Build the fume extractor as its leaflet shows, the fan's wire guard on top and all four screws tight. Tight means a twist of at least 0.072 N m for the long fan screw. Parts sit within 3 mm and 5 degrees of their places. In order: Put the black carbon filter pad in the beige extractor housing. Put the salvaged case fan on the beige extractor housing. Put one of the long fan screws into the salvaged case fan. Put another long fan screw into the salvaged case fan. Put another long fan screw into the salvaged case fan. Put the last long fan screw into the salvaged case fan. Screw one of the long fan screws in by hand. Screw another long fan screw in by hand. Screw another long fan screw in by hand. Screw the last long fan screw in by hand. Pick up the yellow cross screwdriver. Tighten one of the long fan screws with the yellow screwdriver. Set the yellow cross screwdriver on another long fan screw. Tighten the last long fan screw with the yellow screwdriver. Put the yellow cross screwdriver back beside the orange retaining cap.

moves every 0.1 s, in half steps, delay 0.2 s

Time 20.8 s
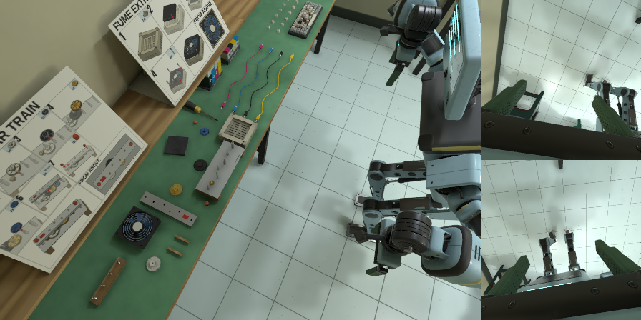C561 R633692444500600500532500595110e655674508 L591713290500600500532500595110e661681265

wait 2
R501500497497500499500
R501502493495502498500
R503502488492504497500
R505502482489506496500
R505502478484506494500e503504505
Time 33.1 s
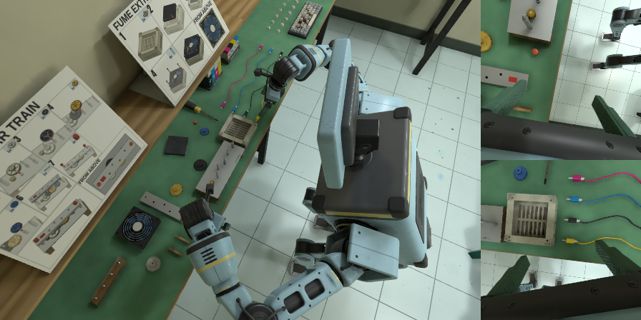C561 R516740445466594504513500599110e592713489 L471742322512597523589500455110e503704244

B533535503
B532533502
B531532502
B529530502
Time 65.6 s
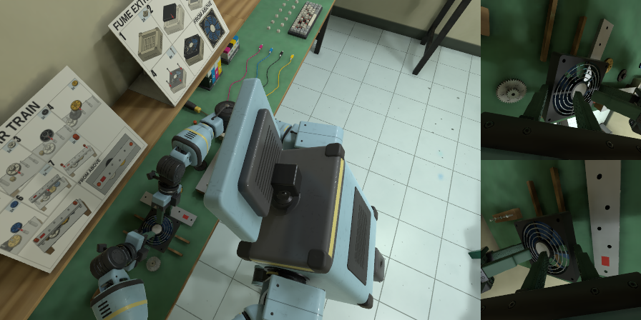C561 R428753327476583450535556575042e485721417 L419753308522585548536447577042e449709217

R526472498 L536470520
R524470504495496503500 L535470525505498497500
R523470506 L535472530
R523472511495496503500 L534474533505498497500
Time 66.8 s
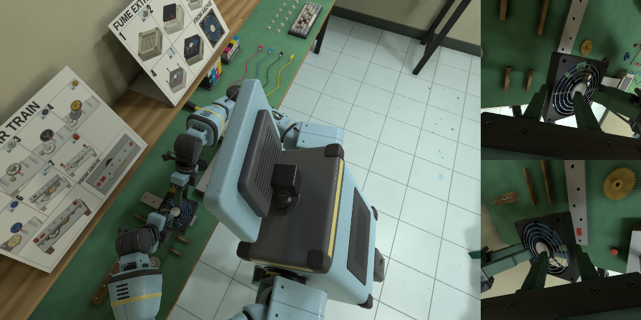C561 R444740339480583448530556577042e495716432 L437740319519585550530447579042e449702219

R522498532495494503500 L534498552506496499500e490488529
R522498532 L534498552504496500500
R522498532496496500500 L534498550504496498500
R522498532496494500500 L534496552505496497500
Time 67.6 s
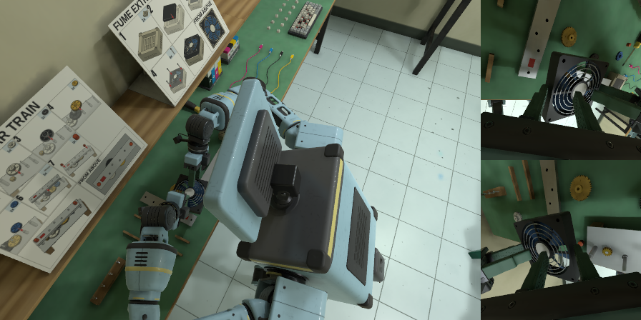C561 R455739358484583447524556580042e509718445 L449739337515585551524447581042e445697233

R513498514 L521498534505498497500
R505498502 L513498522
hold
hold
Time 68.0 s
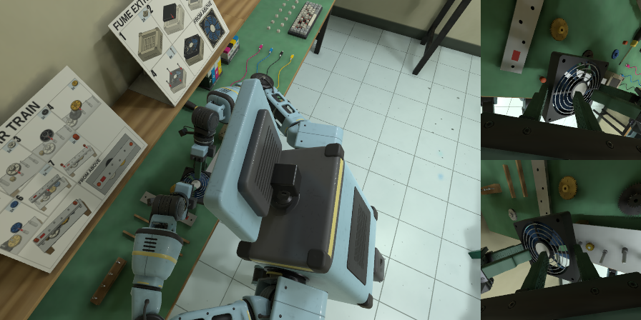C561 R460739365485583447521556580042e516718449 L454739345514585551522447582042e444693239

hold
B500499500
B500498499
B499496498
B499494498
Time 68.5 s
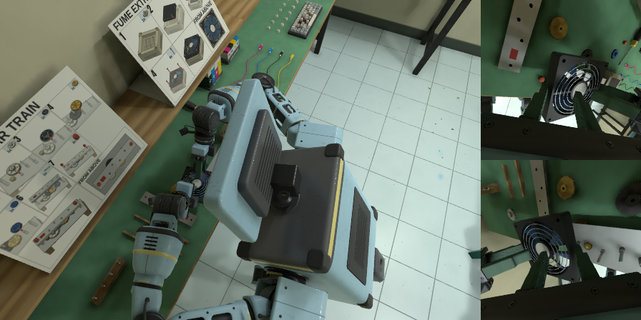C561 R460739365485583447521555580042e517718450 L455739345514585551522447582042e444693240

B499493498
B500492497
B500491496
B499491496
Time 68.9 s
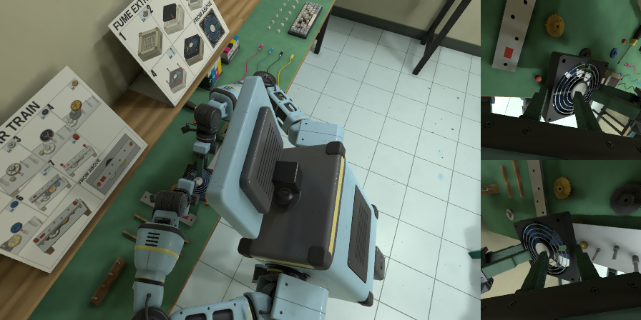C561 R461739368485583447522555580042e518718452 L456739348514585551522447582042e444693242

B499490496
B499490496
B499490496
B499490496
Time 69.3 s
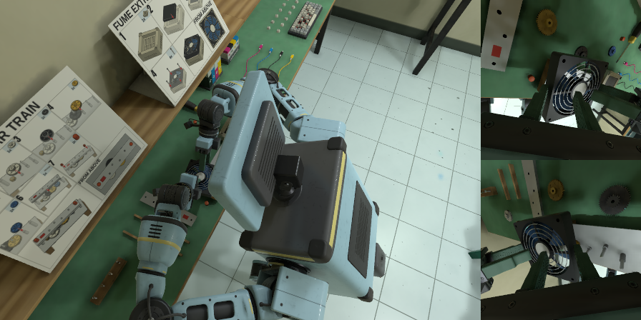C561 R463739373484583447523555580042e521718456 L458739353515585551523447582042e445693248

B499490497
B499491497
B499493497
B500494497
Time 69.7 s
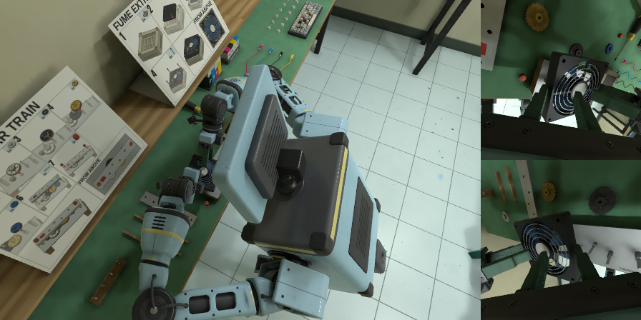C561 R466739378483583447524555580042e525718461 L460739358515585551524447581042e446693253

B500495498
R497498490 B500497499
hold
B500499500
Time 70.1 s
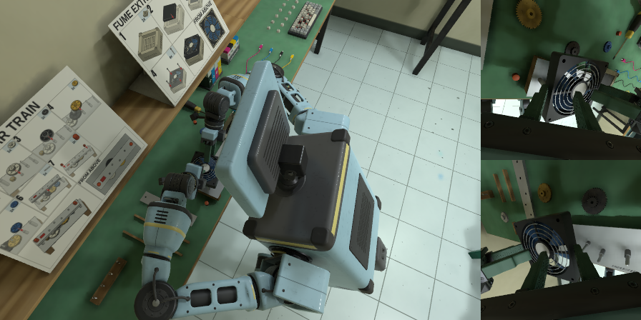C561 R467739381483583447524555580042e527718464 L461739361516585551525447581042e446693256

B500498499
B499497499
B499495498
B499494498
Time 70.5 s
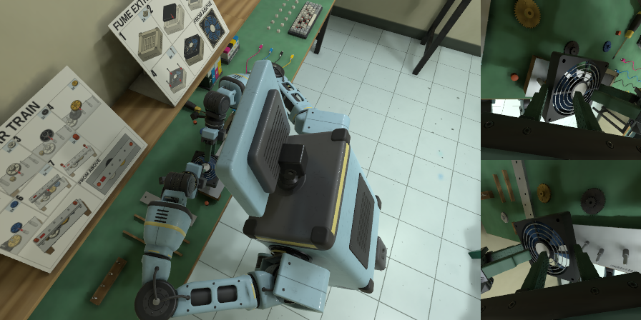C561 R467739382483583447524555580042e527718464 L461739362516585551525447581042e446693257

B500493497
B500492497
B499491497
L505498511 B499490496
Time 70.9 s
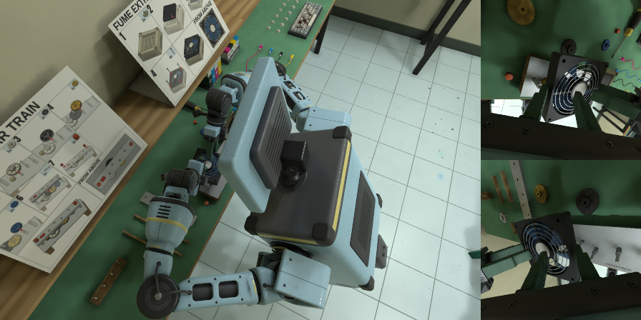C561 R469739385483583447525555579042e529718467 L463739365516585551525447581042e447693260

B499490496
B499490496
B499490496
B499490496
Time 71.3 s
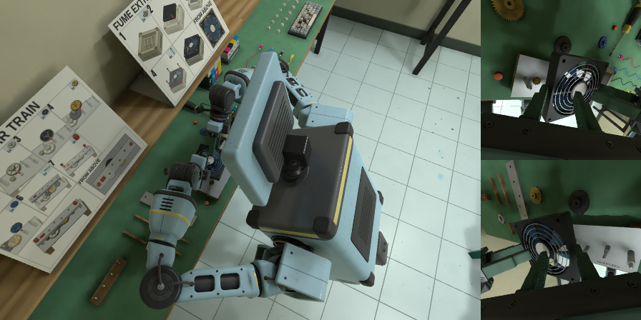C561 R471739390482583448526555579042e532718471 L465739370517585550526447581042e448693265

B499490496
B499490497
B499492497
B500493497
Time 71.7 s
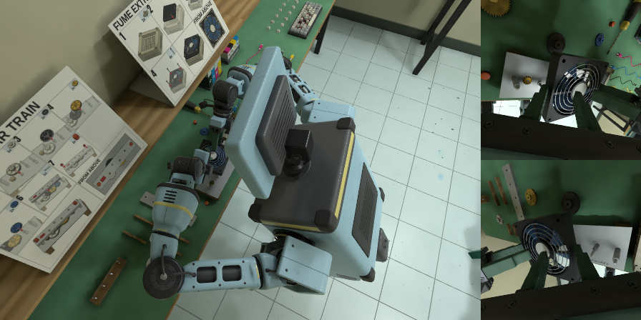C561 R473739394481583448527555579042e536718475 L467739374517585550527447580042e449693271

B500494498
B500495498
hold
B499499499
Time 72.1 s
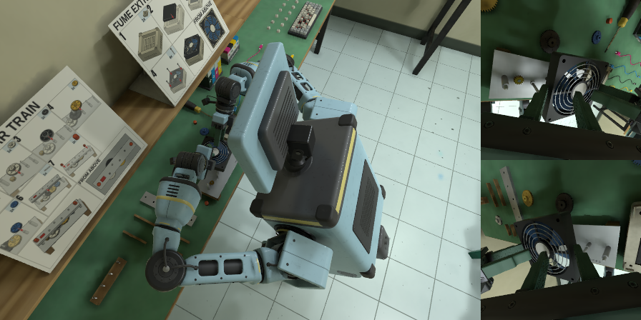C561 R475739398481583448527555579042e538718478 L468739378518585550528447580042e450693275

hold
B500498500
B500497499
B500495498
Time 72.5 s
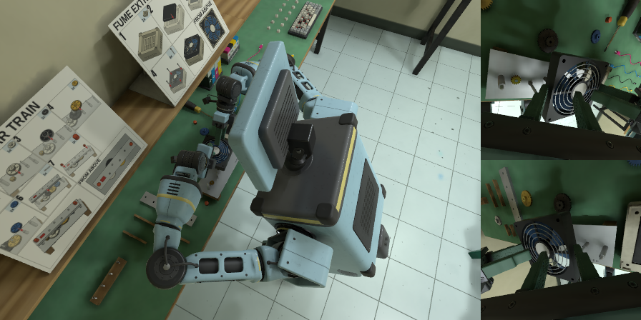C561 R476739399481583448528555579042e539718479 L469739380518585550528447580042e450693276

B500494498
B499493497
B499492497
B499491497
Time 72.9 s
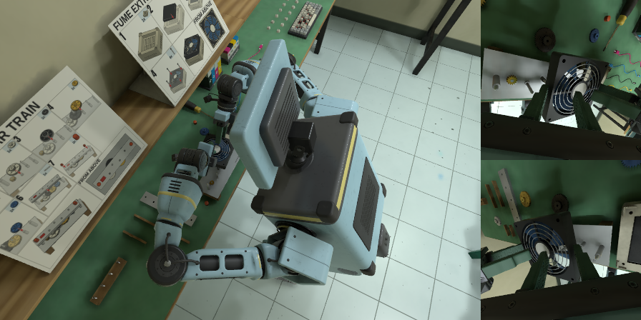C561 R477739401481583448528555578042e540718481 L470739381518585550528447580042e450693278

B499490496
B499490496
B499489496
B499489496
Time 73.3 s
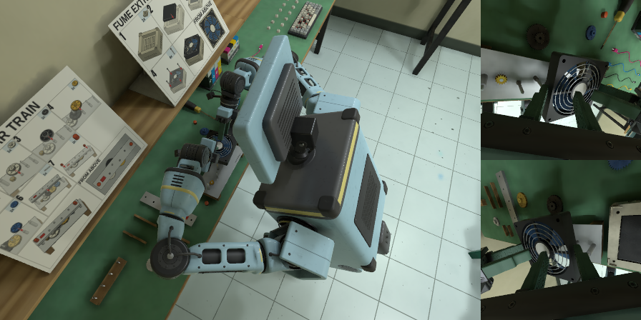C561 R479739406480583448529555578042e544718485 L472739386518585550529447580042e451693282

B499490496
B499491496
B499491497
B500492497
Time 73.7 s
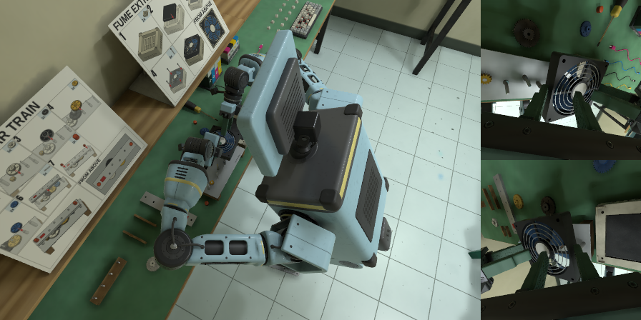C561 R482739411480583448530555578042e547718489 L474739391519585550530447579042e453693288

B500493497
B499494497
B499495498
B500496499
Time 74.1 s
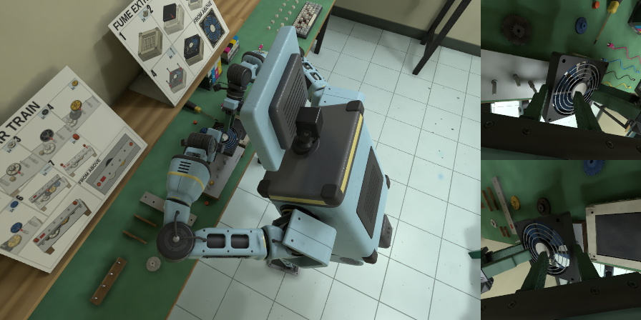C561 R484739415479583449530556577042e550718493 L477739396520585549531447579042e454693292

hold
hold
B500499499
B499497499
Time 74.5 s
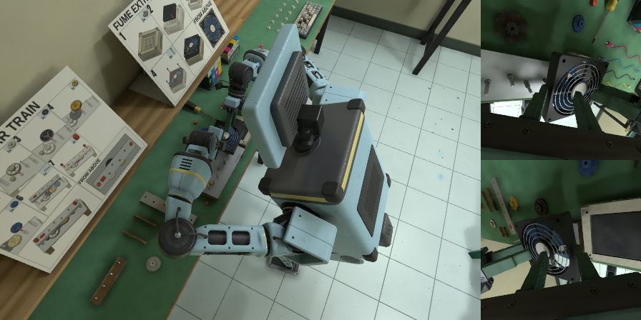C561 R485739417479583449531556577042e552718494 L478739398520585549531447579042e454693294

B499496498
B499494498
B500493497
B500492497
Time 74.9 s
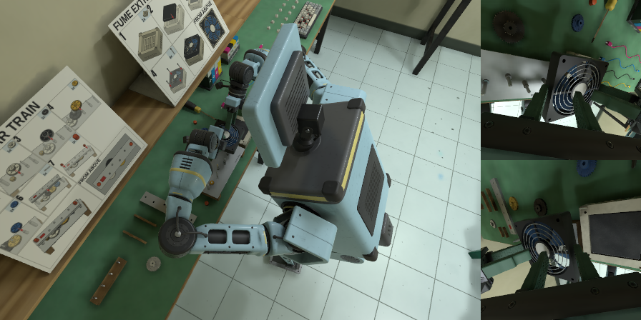C561 R486739418479583449531555577042e553718495 L478739399520585549531447579042e455693296

B499491497
B499490497
B499490496
B499490496
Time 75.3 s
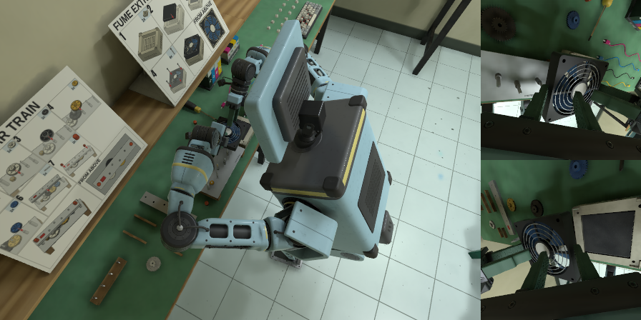C561 R488739422478583449532555577042e555718498 L480739403520585549532447578042e456693300

B499490496
B499490496
B499490496
B499491496
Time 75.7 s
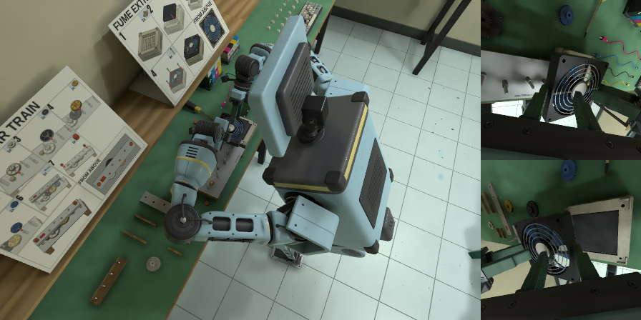C561 R491739427478583449533555577042e559718502 L483739408521585549533447578042e457693305

B499492497
B500492497
B500493498
B500495498
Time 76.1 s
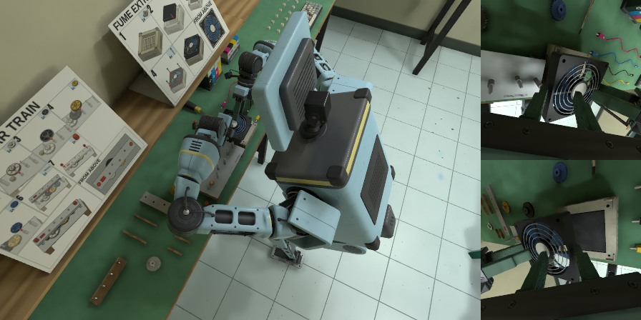C561 R494739431477583449533556576042e563718506 L485739412521585549534447578042e458693310

B499497498
B499498499
hold
B500498500
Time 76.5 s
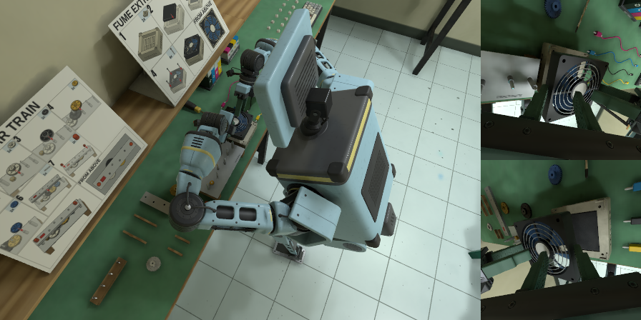C561 R495739434477583450534556576042e565718508 L487739415522585548534447577042e459693313

B500496498
B500493497
B499491497
B499491497
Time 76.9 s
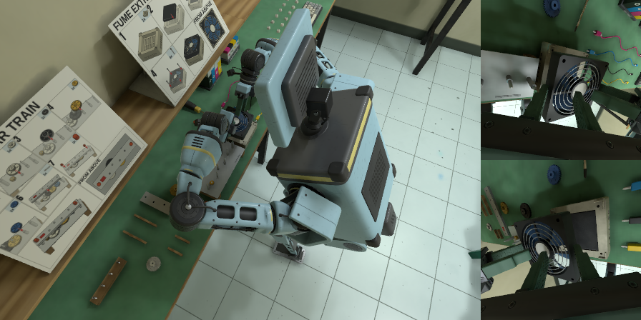C561 R496739435477583450534555576042e565718509 L487739416522585548534447577042e460693314

B499491497
B500493497
B500495498
hold
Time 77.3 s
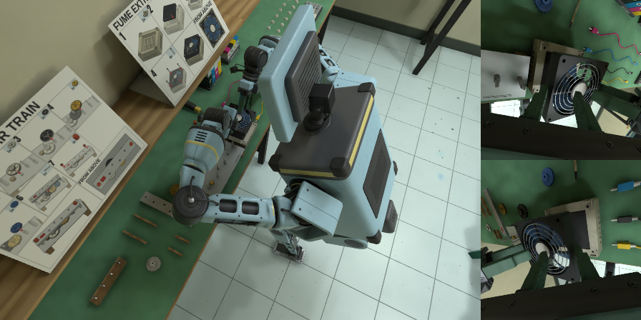C561 R499739439476583450535555576042e569718513 L490739420522585548535447577042e461693318

hold
hold
hold
hold
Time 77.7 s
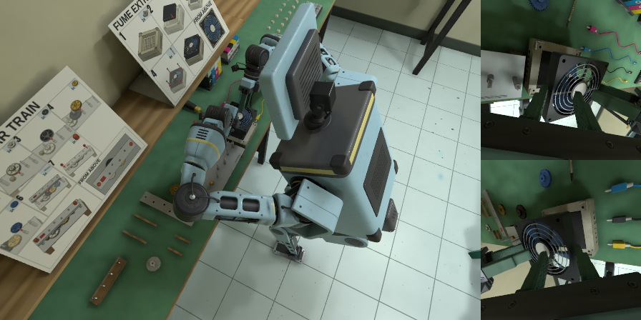C561 R499739441476583450535556575042e570718514 L491739422522585548536447577042e461693320

R496504491 L505504511
R496512491 L505512511
R494520492 L503520512505502497500
R494524492496500502500 L503524512
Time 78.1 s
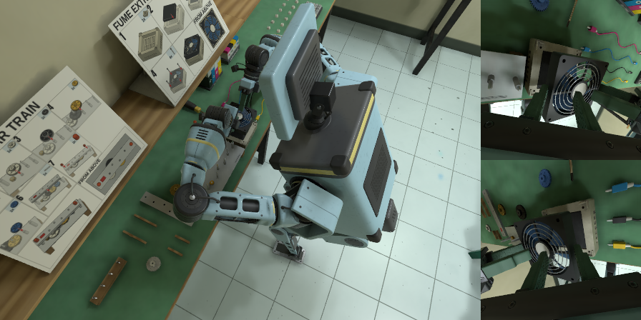C561 R499740441476583450535555575042e570718514 L490740422522585548536447577042e461694320

R494526492 L503526512
R494526492 L505526511
R496526491 L505526511
R496526491496500502500 L505524511
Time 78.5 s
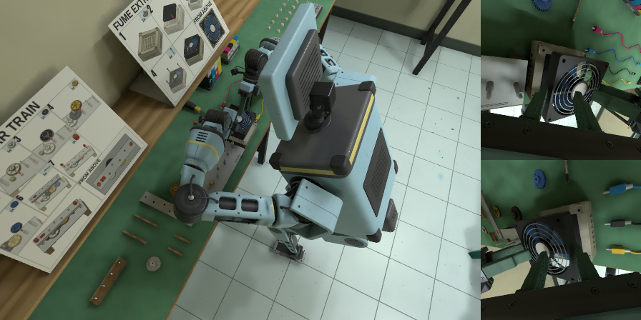C561 R499744441476583450535555576042e571720514 L490744422523585548536447577042e461697320

R495526489 L504524509
R497524488 L506524508
R497520488 L507520510
R497512490 L507514510
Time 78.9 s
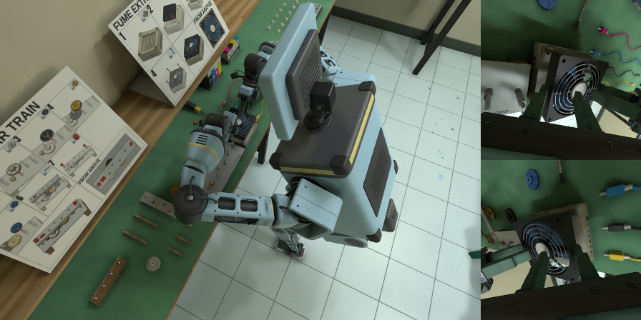C561 R498751441476584451536555576042e571723514 L490751422523585548536447577042e460700321

R495506489
hold
R497500488
hold
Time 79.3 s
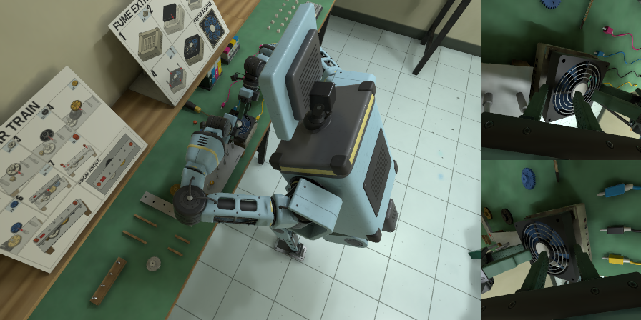C561 R498753441476584451536555576042e572724514 L490754422523585548536447577042e460701321

hold
L505500511505502497500
R497502488
R497504488 L507502510
R497504488495500503500 L507504510505502497500
R497504488 L507504510
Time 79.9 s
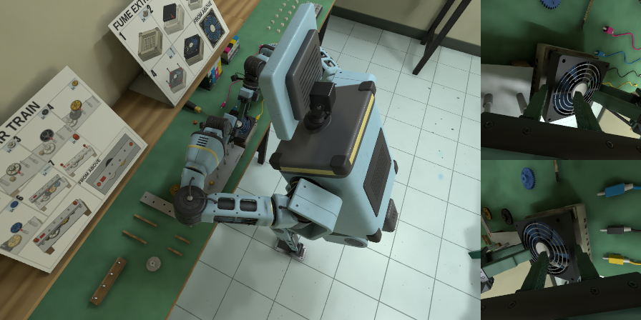C561 R499754441476584451536555576042e572725514 L490754422523584548536446576042e460702321

R497506488 L507504510e500502504
R497506488 L507504510
R497506488 L507504510
R497506488 L507504510
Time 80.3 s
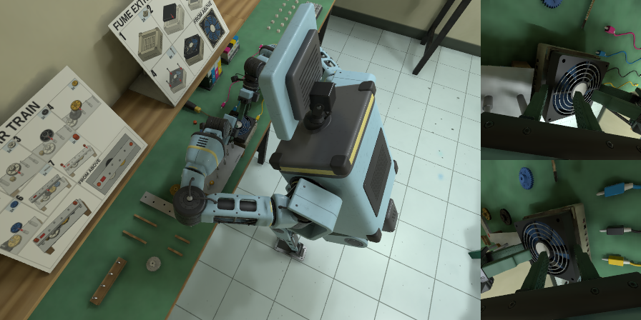C561 R499755441476584451536555576042e572725514 L490755422524584548536446576042e460702321

R497504488 L507504510
R496504491 L507502510
L507502510
hold
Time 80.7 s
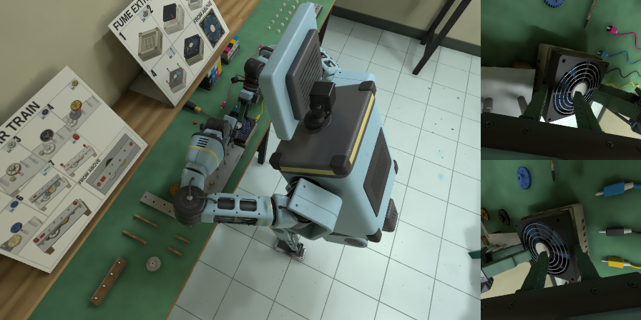C561 R499756441476584451536555576042e572726514 L490756422524584548536446576042e460702321

hold
R496502493 L506502508
R497502495 L503502505
R500502500 L501500502
R503500505496500502500 L498498496
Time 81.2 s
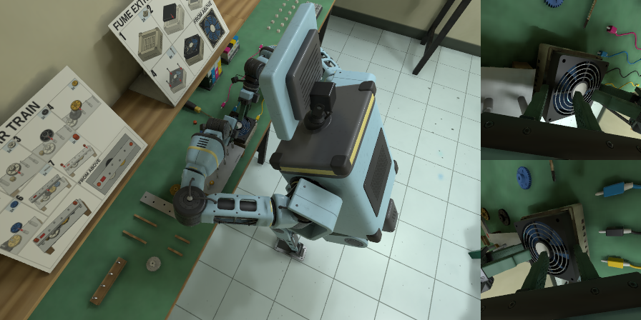C561 R499756441476583450536555575041e573726514 L490756422524584548536446576041e460703321

R505496511 L496492493
R508488516 L494484492
R511478522 L492468493
R512470525 L490456494
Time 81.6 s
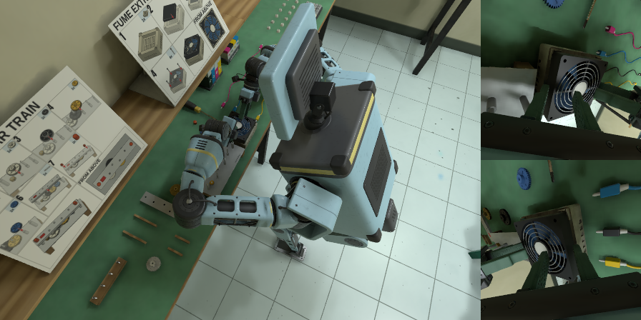C561 R500756443476582449535557574040e574726514 L489755421525583550536444575040e460703319

R513466527 L491448495
R513466527 L492450497e505470493
R511470522e517480507 L493458499e503474496
R508478516 L497470499
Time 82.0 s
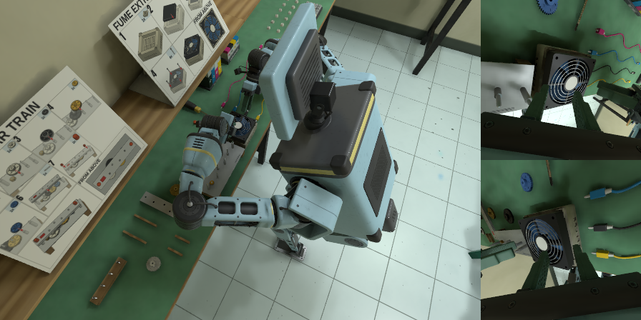C561 R502749448475582449535557574040e579724516 L487746420525583550536444575040e460700317

R504488509 L497484499
hold
hold
hold
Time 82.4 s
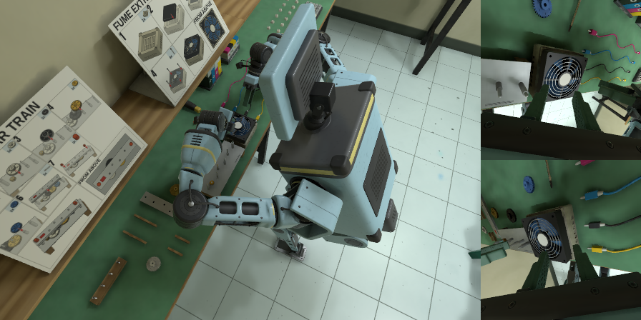C561 R504745451475582449535557574040e582721517 L486740420525583550536444575040e461696316

hold
hold
L501500502
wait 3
R501500502504496503540 L490500485497498504484
R503502505510490506540 L479498466492496506500
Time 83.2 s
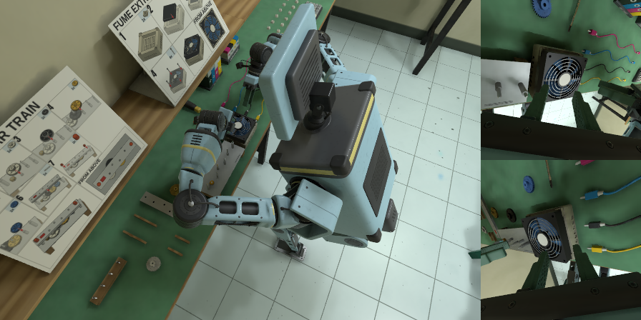C561 R504745451475582449535557574040e582721517 L487740420525583550536444575040e461697316

R503500510514484511540 L467498442489494510500
R504500513519480515540 L460498428486494511500
R504500513521478516540 L455498422484492512500e514482442
R504500513521476516527 L455498422483492515500e516482446
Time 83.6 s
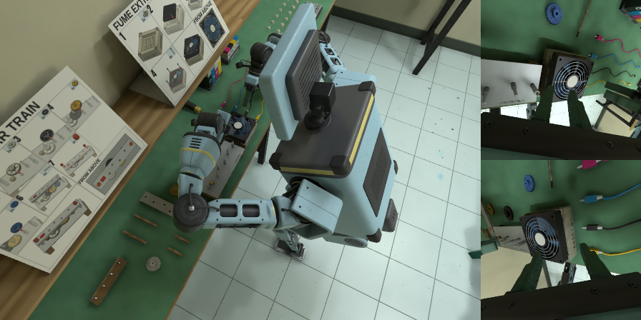C561 R504746452475584452528553580069e582720517 L482740413520586547536449578024e462695311

R504502513521476516500 L455498422483492515500e518484445
R505502515521478516500 L457498421482492513500e517490449
R505502515521478516500 L455498422482492513500e518492451
R506502513520476517500 L456498424482494513500e517496454
